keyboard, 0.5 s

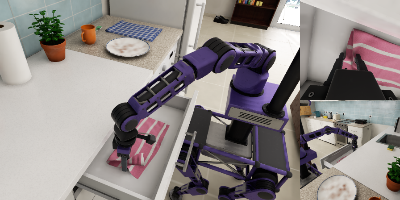R -48 670 457, -1 100 5, 14 -5 99, 32. Camera 1462, 4 63 78, 100 -6 0

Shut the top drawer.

> d7 r2 s37 k2 q1 j3
